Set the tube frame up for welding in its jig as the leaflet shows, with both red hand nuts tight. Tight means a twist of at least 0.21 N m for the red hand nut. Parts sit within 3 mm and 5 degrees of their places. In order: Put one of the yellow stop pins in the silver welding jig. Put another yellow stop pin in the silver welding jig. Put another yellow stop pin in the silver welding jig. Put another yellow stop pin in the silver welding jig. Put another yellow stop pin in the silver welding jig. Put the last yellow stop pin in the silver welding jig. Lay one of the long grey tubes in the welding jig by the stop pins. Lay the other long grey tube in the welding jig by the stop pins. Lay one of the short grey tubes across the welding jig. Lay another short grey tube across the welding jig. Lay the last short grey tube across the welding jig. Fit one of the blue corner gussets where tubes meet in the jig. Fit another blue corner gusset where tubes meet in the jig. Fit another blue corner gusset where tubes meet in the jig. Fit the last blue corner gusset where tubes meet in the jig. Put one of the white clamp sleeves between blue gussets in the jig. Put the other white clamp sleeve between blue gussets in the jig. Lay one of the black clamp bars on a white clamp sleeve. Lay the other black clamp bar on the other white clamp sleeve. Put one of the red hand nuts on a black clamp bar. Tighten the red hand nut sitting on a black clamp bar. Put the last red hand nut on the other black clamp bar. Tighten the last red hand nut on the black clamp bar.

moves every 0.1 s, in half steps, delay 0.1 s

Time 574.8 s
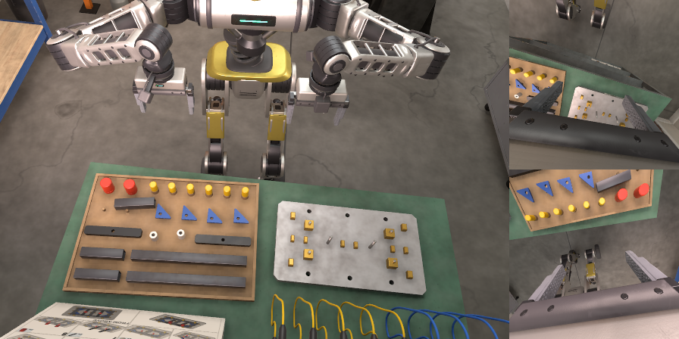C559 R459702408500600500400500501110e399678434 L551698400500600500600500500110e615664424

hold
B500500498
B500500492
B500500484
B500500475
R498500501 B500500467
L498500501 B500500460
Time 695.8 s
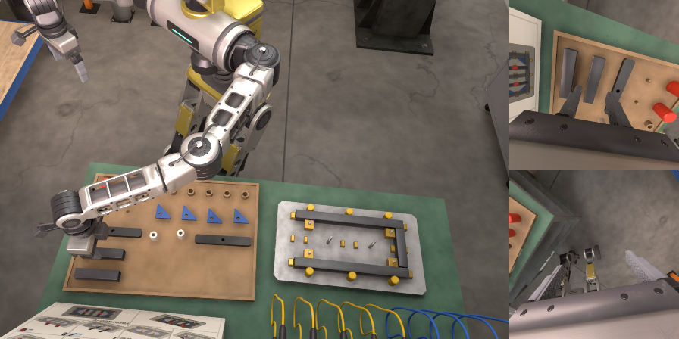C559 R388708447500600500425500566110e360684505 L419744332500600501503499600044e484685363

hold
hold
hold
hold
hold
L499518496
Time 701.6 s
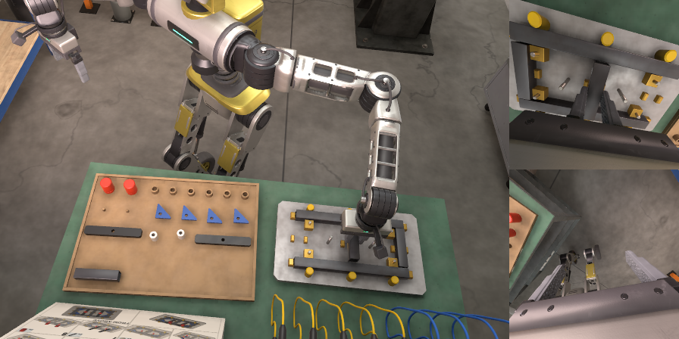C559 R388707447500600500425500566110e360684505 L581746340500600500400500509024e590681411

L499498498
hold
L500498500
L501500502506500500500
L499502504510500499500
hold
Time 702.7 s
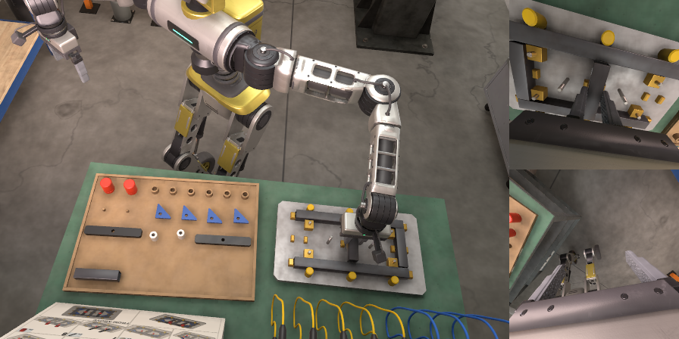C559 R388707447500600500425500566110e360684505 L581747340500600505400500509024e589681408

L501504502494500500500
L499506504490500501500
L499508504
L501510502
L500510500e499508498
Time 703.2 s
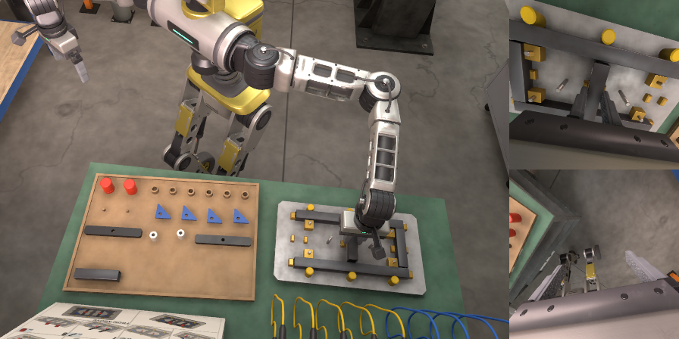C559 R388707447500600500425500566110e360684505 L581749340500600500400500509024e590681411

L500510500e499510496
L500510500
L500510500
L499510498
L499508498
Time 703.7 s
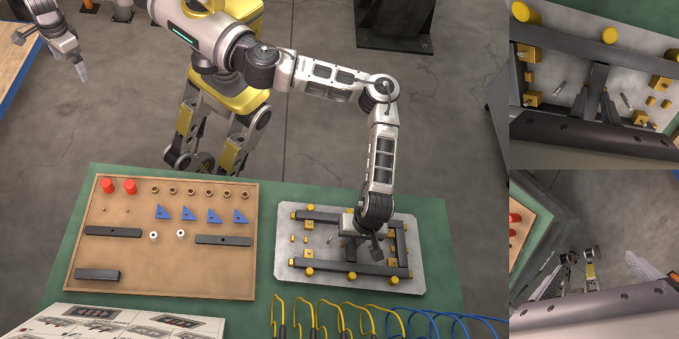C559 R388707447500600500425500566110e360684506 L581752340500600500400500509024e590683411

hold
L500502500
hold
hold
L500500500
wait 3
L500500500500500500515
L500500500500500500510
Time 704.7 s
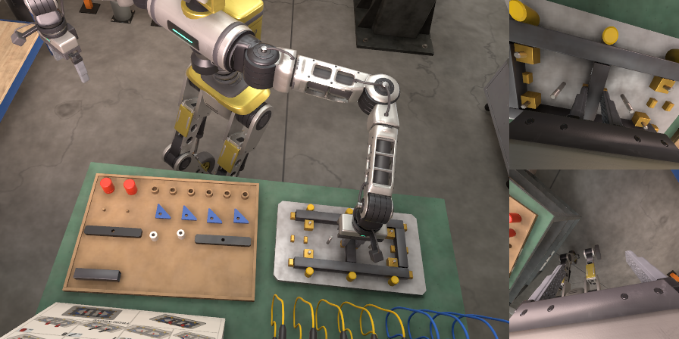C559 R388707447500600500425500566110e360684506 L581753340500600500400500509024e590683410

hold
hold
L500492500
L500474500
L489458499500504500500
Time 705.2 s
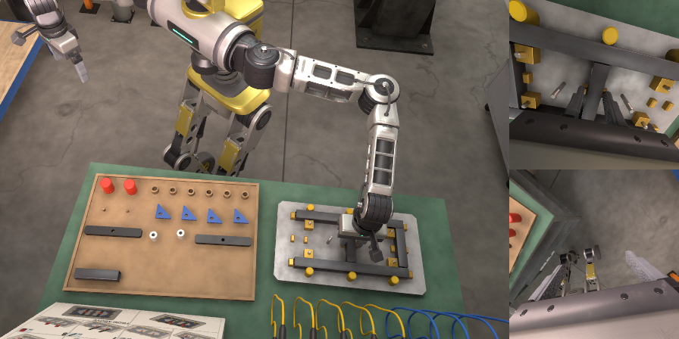C559 R388707447500600500425500566110e360684506 L581752340500600500400500509034e590683410

L465446494501512502500
L434448491501518502500
L408466487499524504500e492502473
L392486483499526504500e488508462
L388496482499528504500
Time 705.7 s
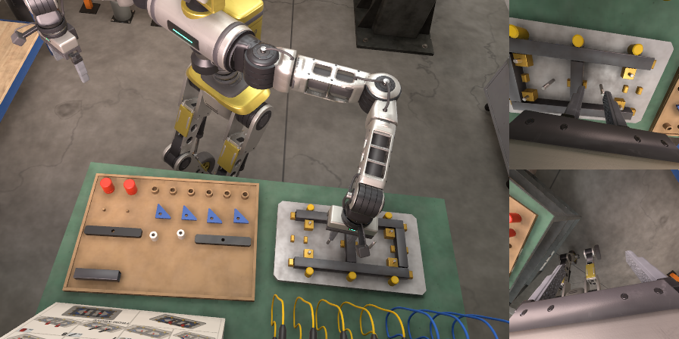C559 R388708447500600500425500566110e360684505 L569741338498600500402498521034e589681408

L388500484500530506504
L390500484500530506500
L390498484498530507497
L391498486497530505500
L389498486497528505500
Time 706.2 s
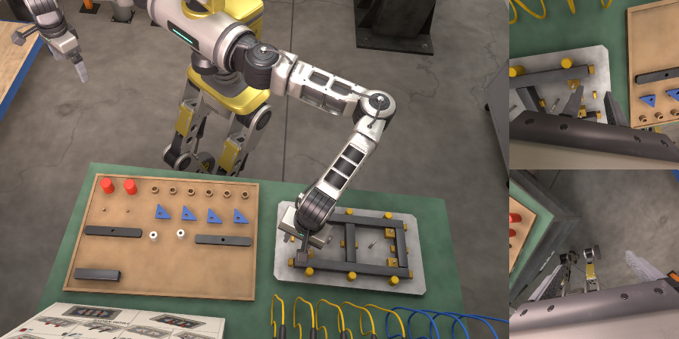C559 R388707447500600500425500566110e360684505 L539740334493600500412494547036e583681394

L388498482497528505500
L388500482498530507500
L390502484498530507500
L388502484495528506505
L386500483495528506500e433498439
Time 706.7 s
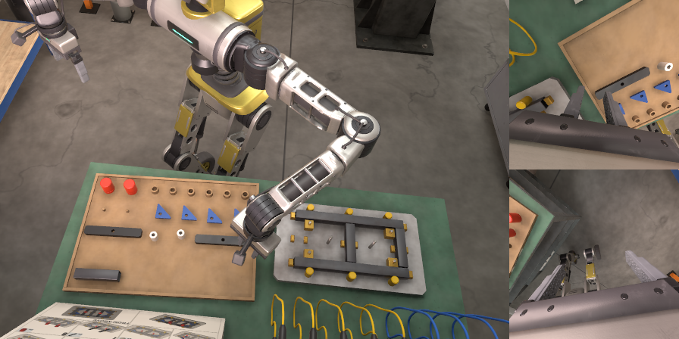C559 R388707447500600500425500566110e360684505 L506740330488599501430491571036e567681373

L386500485495530506500e426494443
L388500484495530506497e423496448
L392502483495528506500e421498453
L394500481495528506500
L393498479494528506500
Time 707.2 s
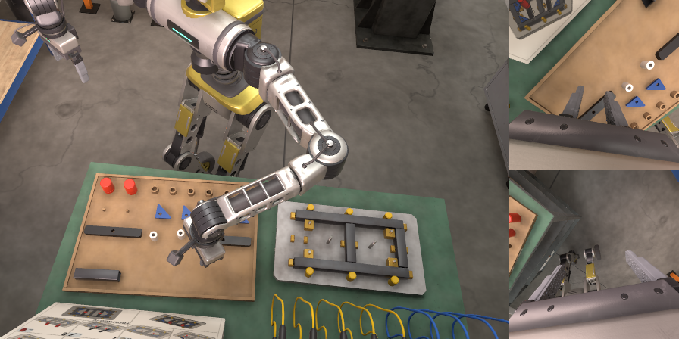C559 R388708447500600500425500566110e360684506 L479740326484599501450491586038e550681362

L391498479494528506500
L389496480494530506500
L388496482494530506500
L388496484494528506506
L388498484494528506500
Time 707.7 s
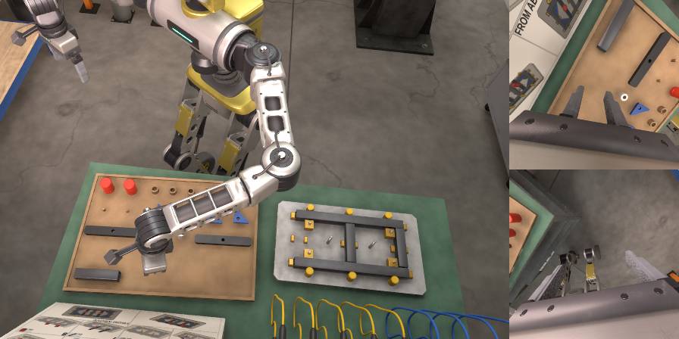C559 R388707447500600500425500566110e360684506 L449740321479598501476494597038e524682355

L388500484494528506500
L393508485492526507500
L410518486491522505500
L443526491495516504500
L472526496497508503503
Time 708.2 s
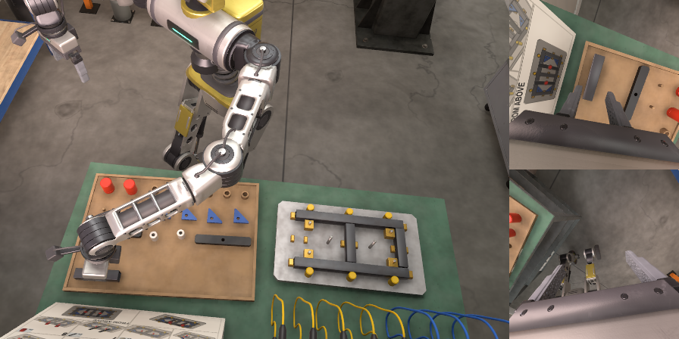C559 R388707447500600500425500566110e360684506 L419742317475597501502499600044e490685360

L491514497
L499504498498500501494
hold
hold
hold
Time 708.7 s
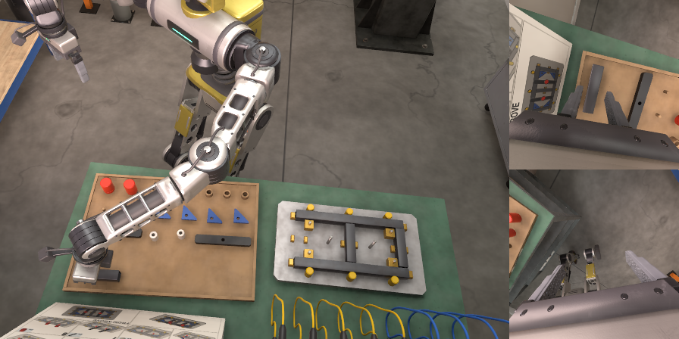C559 R388707447500600500425500566110e360684506 L417745317474597501504500600041e488686361

hold
L500520500
L502540499
L500546500
L499536498
L498526501
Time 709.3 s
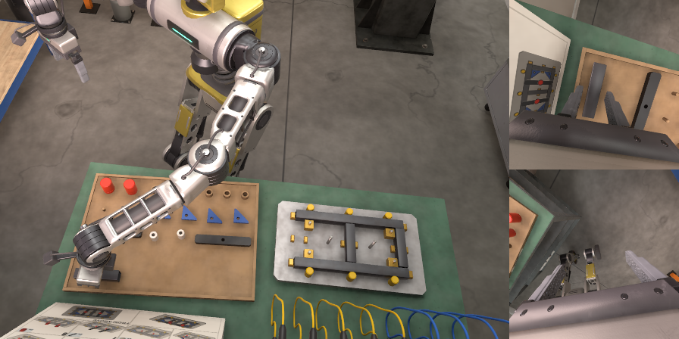C559 R388707447500600500425500566110e360684506 L418751317474597501504500600041e488689362

L499514498500500500500
L500506500
L500502500
L500500500500500500460
L500500500
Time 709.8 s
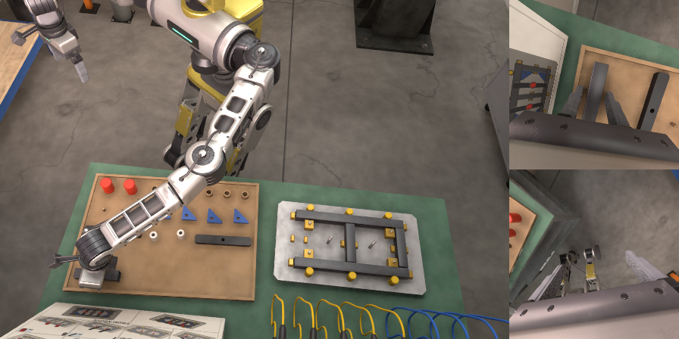C559 R388707447500600500425500566110e360684506 L417755317474597501504500600041e486691363

hold
hold
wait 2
L499482498
L499460498
L506438500
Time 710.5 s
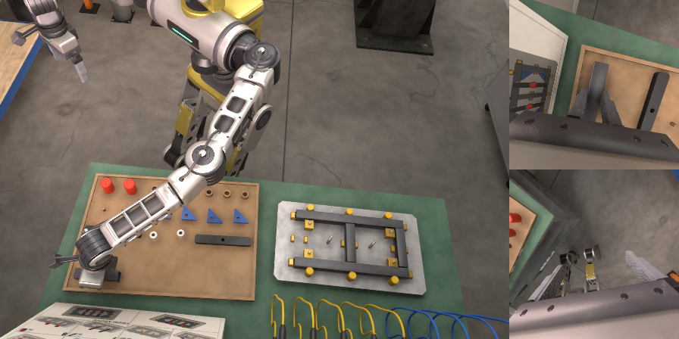C559 R388708447500600500425500566110e360684506 L417753317474597501504500600024e487689362

L520428504500498500500
L545434509500486500500
L567448515500474500500
L587470517502468499500e616474477
L598486518502466499500e619478491
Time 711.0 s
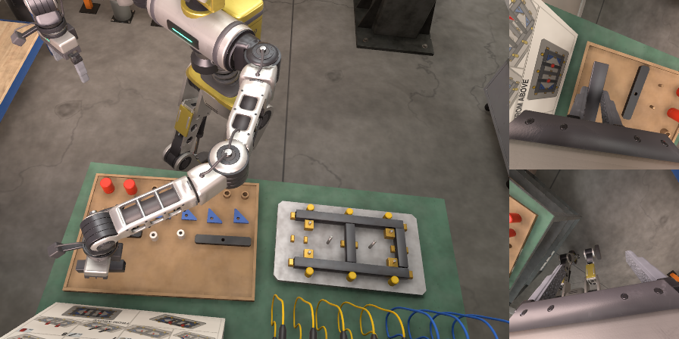C559 R388708447500600500425500566110e360684506 L426738318474597498494501600024e502682356

L605498522502464499500
L608500523502464499500
L608500523502464499500
L608502523502464499500
L606502519500464500500
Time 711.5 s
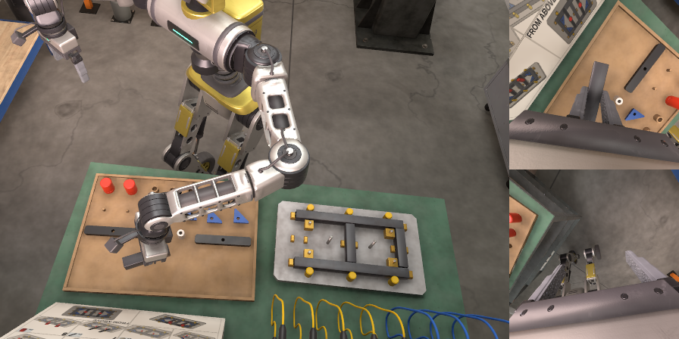C559 R388707447500600500425500566110e360684505 L456736324476597489459500591024e539679358

L606500517500464500500
L605500522502464499500
L606500524502464499500
L606500524500464500500
L608500523500464500500
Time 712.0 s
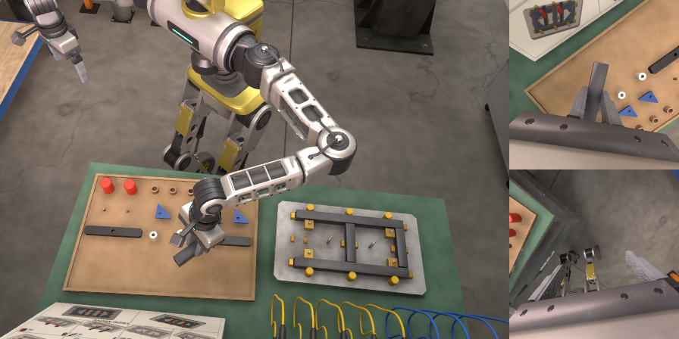C559 R388707447500600500425500566110e360684506 L485736330481597482431500573024e564681370

L608500523502464499500
L610500523502464499500
L610500523500464500500
L610498525499464498500e556510587
L606498524499464498500e547510584
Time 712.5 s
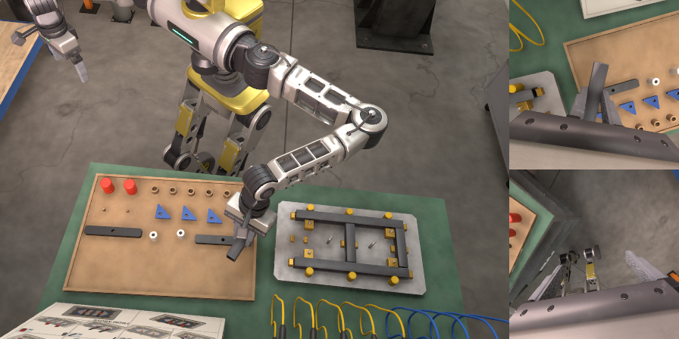C559 R388707447500600500425500566110e360684506 L511737335487596477413499549024e579681387

L604500524502464499500e538508582
L601504523502466499500e531506580
L598510520500468500500e524508576
L578520516500474500500
L556528512500480500500
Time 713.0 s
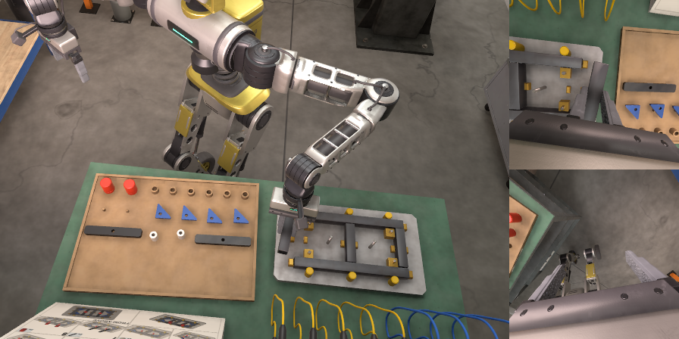C559 R388707447500600500425500566110e360684506 L539737341495597475402500519024e589684409

L531528505499488498500
L513522502
L502514499
L498512501
hold
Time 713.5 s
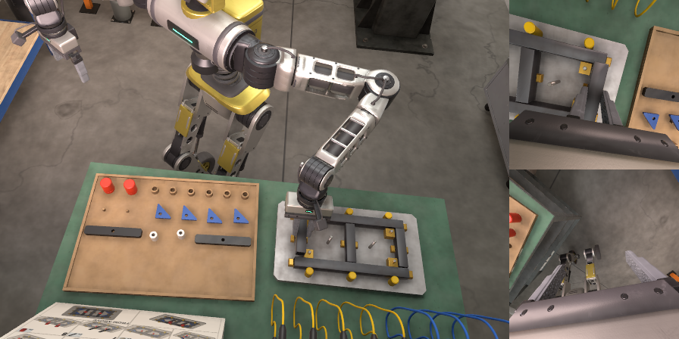C559 R388707447500600500425500566110e360684506 L547744343498597474400500509024e591683415

hold
hold
L501500502503500501500
L503502503508500500500
L503502501510500499500
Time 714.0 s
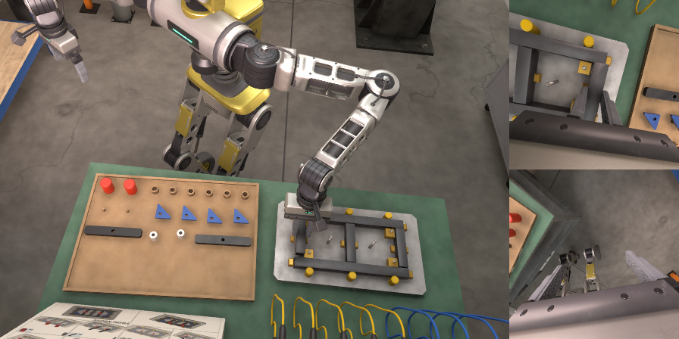C559 R388707447500600500425500566110e360684506 L547745343498597475400500509024e591683414

L502504499
L502504499
L502504499
L500504500
L499506498
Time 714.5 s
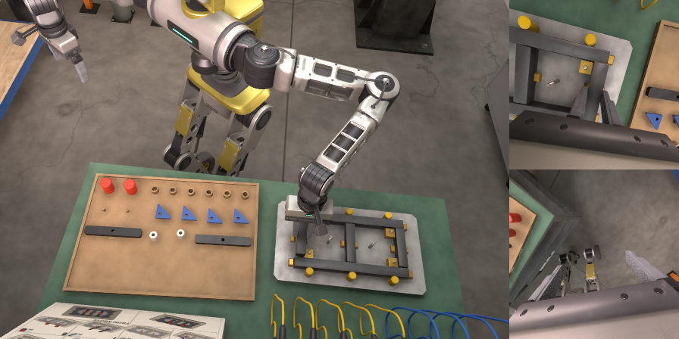C559 R388707447500600500425500566110e360684506 L547746343498598479400500509024e590683412

L499506498
L500504500498500501500
L501504502496500499500
L501504504492500500500
L499506503492500500500
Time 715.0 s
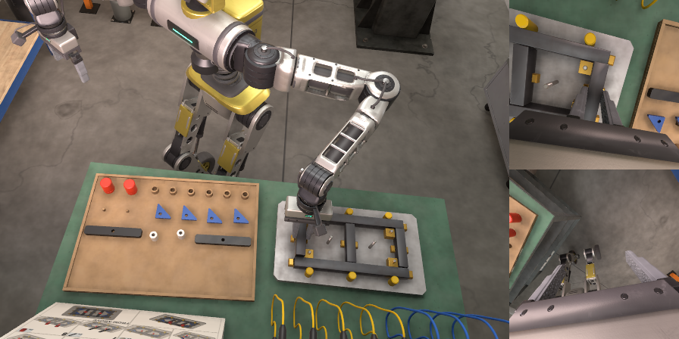C559 R388707447500600500425500566110e360684506 L547748343498597477400500509024e590683413

L501510502
L501510502e501506504
L500510500e500506500
L500510500e499504498
L500510500
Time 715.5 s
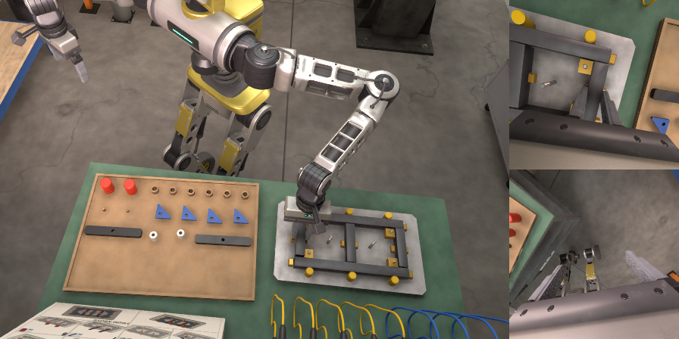C559 R388707447500600500425500566110e360684506 L547751343498597474400500509024e591684414

L500510500
L502510499
hold
hold
L501502502500500500514
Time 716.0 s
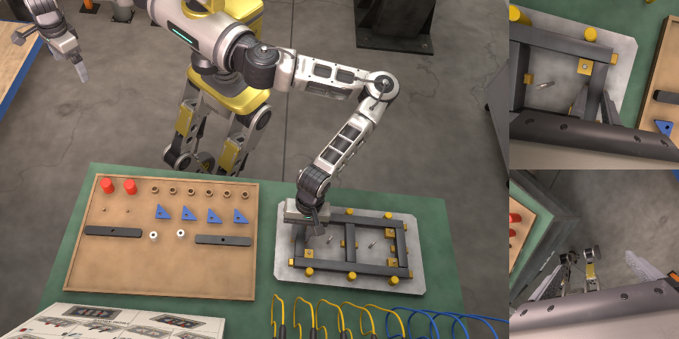C559 R388707447500600500425500566110e360684505 L547753343498597474400500509024e591684414

L501502502500500500510
L500502500
hold
L500496500
L502480499
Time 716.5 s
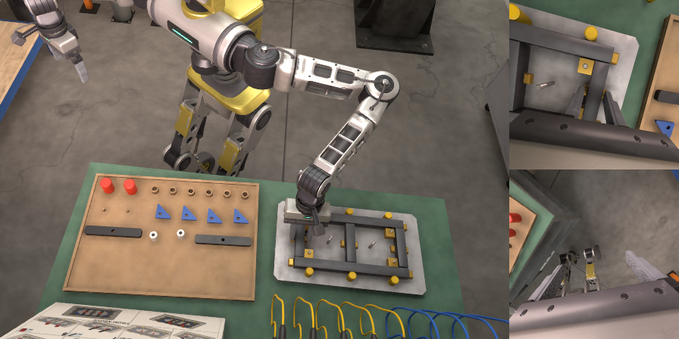C559 R388707447500600500425500566110e360684505 L547753343498597474400500509034e591684414

L500464500
L487454504503492501500
L473454508505484503503
L460464512508476504500e498506480
L453478517508470506500
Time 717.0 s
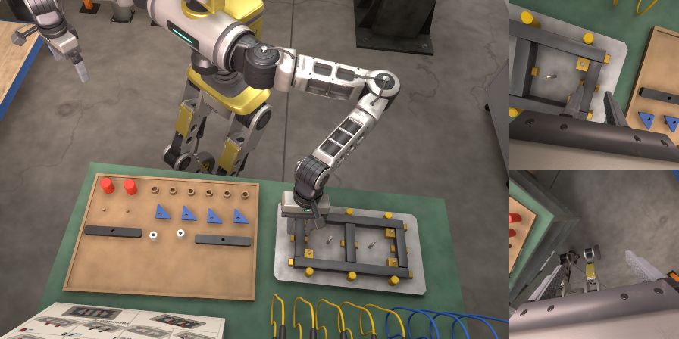C559 R388708447500600500425500566110e360684505 L543742345499597477400498498037e590683412

L443486518508466506500
L435492520510466505504
L433496521512466505500
L436500522512466505500
L436502522512464505500
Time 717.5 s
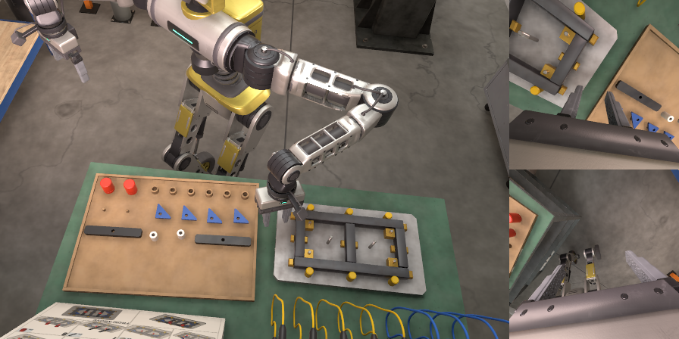C559 R388707447500600500425500566110e360684505 L528740350500599485405495470041e587683402

L433502521512464505505
L435504520511466503500
L439510521511466503500
L450516520513466502500
L460520514513470502500
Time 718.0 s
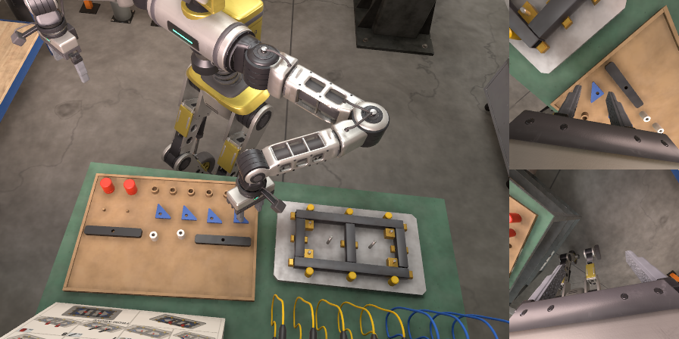C559 R388707447500600500425500566110e360684505 L510742356501600497421498438046e577682384

L471528509507482502500
L481534506503494501505
L491524505
hold
L500502500500500500497
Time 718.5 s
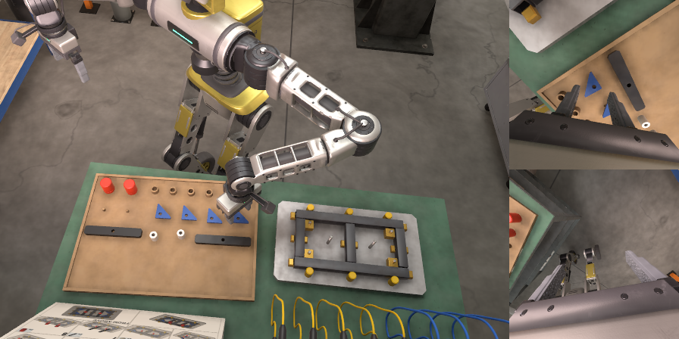C559 R388707447500600500425500566110e360684505 L505748358500600500427500432051e573682380

hold
hold
hold
L500514500
L501530502
L501532502
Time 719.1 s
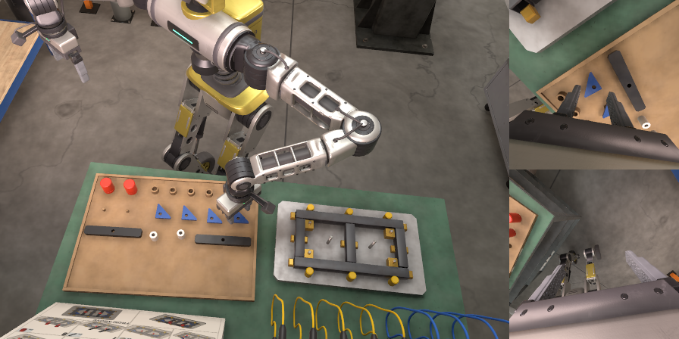C559 R388707447500600500425500566110e360684505 L505749357500600500427500432048e573682379

L500524500
L500518500
L500512500
L500506500
hold
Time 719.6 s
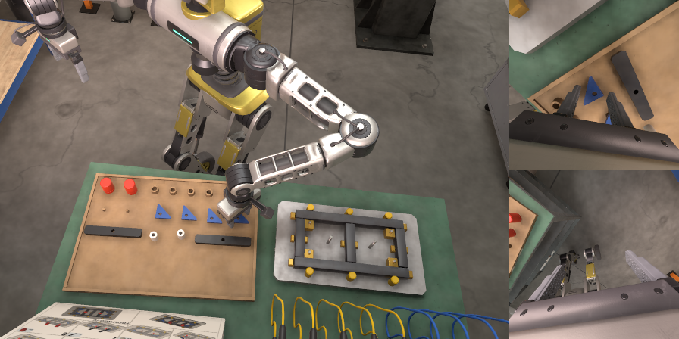C559 R388707447500600500425500566110e360684505 L505756358500600500427501432048e572682378

hold
L500500500500500500460
L500500500500500500460
L500500500500500500468
hold
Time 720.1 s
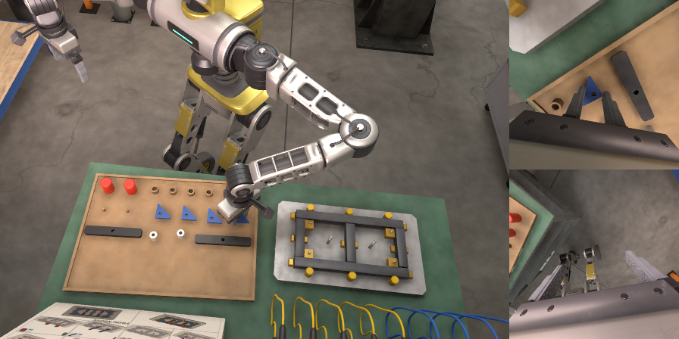C559 R388707447500600500425500566110e360684505 L505756358500600500427500432032e572682378

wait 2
L500478500
L504454499
L519436494500494500500
L538434488500488500500
Re502500499 L556448485500478500500e536506548
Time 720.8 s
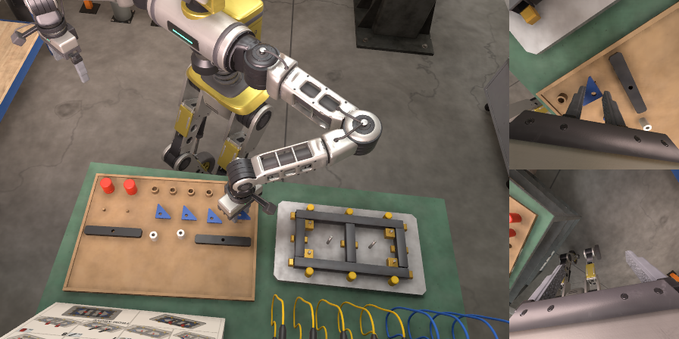C559 R388707447500600500425500566110e360684505 L508746357500600500429500430032e576681383

L567468481500468500500e533512553
L579486478500462500500
L587496475500462500500
L588502475500464500500
L588502473499464498500
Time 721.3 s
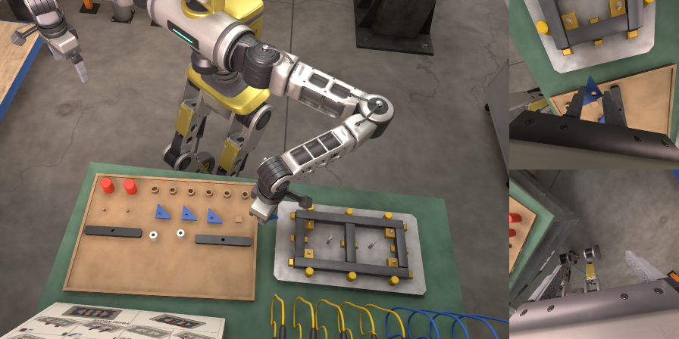C559 R388707447500600500425500566110e360684506 L528740351499600500453500412032e585683398

L586502473499462498500e517506541
L584500474500462500500e513510534
L586500473500464500500e508506525
L588500473499464498500e506502521
L588498475499462498500e505502517
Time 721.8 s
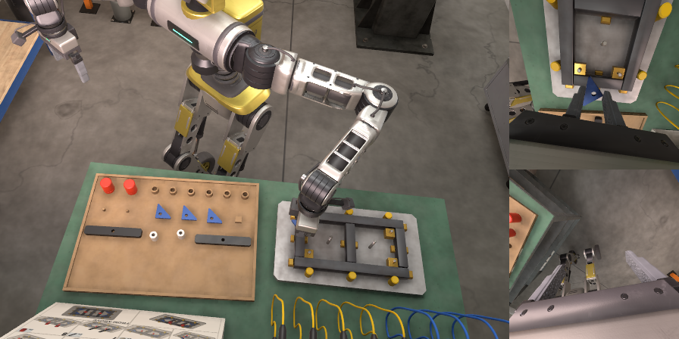C559 R388707447500600500425500566110e360684506 L551740344499600500486500401032e589685406

L587498475500462500500e504502511
L586498473500464500500e501500502
L585498470499464498500e498498494
L585500472499464498500e498498492
L587504475499462498500e496500489
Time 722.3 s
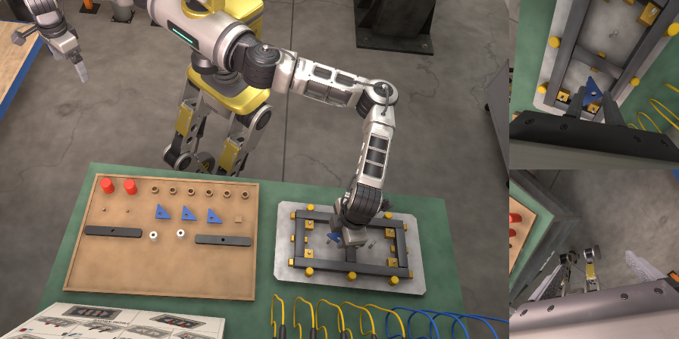C559 R388707447500600500425500566110e360684506 L573740337499600500517500401032e589685407

L588502475499462498500e494502481
L588500473500464500500
L590500474500464500500
L589506477499466498500
L574514481499470498500
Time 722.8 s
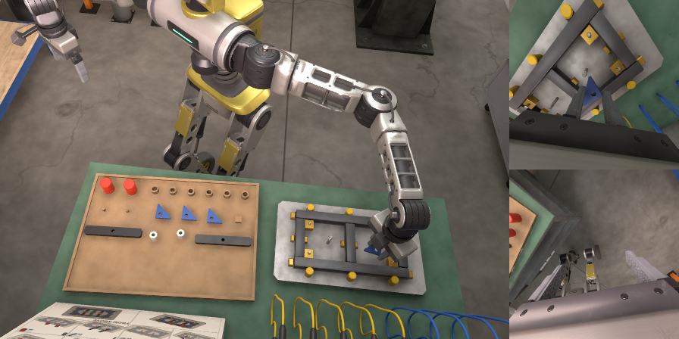C559 R388707447500600500425500566110e360684506 L596740330499600500549501413032e587684401

L553522488499476498500
L527522492499486498500
L511520496
L502516499
L500512500
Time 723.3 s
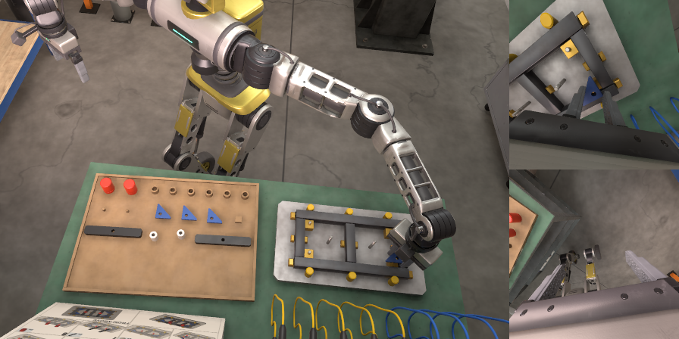C559 R388707447500600500425500566110e360684506 L609745327500600500564500423032e583684394

L500508500
hold
hold
hold
L498500501
L497506499
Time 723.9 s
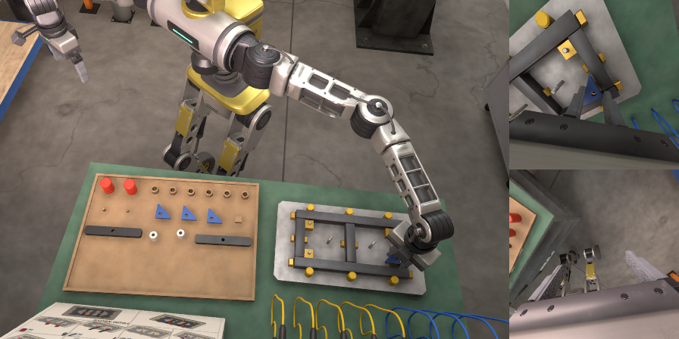C559 R388707447500600500425500566110e360684506 L609747327500600500564500423032e583684394

L499510498
L499508498
L500508500
L500510500
L500510500
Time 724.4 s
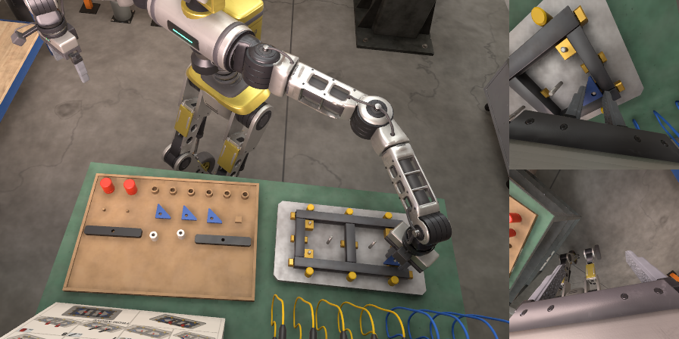C559 R388707447500600500425500566110e360684506 L608749327500600500564500423032e583685394

L500508500
L499504498
hold
hold
L500502500
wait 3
L500500500
hold
hold
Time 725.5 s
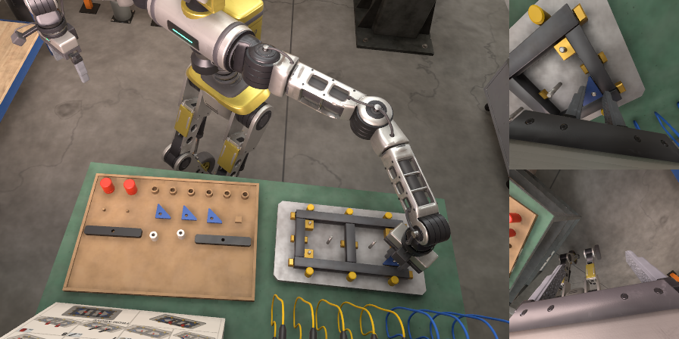C559 R388707447500600500425500566110e360684506 L608750327500600500564500423032e583685393

hold
L500500500500500500514
L500500500500500500510
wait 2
L500496500
L496478499
